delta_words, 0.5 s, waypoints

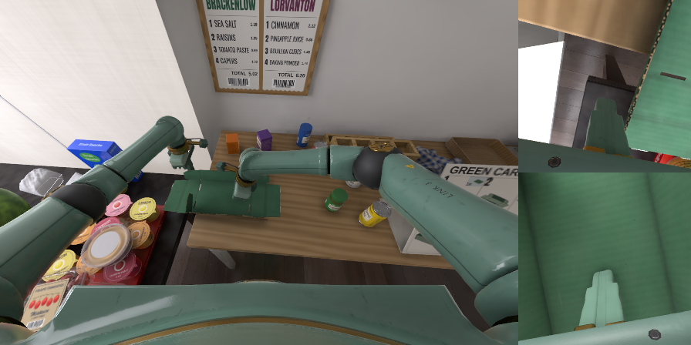R -87 573 307, -35 94 2, 4 -1 100, 0. L -277 564 421, 0 100 0, -5 0 -100, 0. Base. Head 0 54. Camera 590, 0 81 58, 100 0 0

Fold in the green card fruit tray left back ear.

R right 1 down 8 near 1 tipaway 0 open 1 L right 4 down 4 near 50 tipaway 0 B500500500
